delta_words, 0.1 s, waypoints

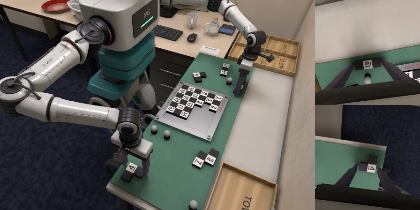R -84 741 405, 0 100 1, -89 -1 46, 77. L 415 754 864, -1 100 0, -49 0 -87, 112. Base. Camera 788, 0 72 69, 100 1 0

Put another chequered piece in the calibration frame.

R right 0 L right 0 tipaway 0 close 18 B500500500
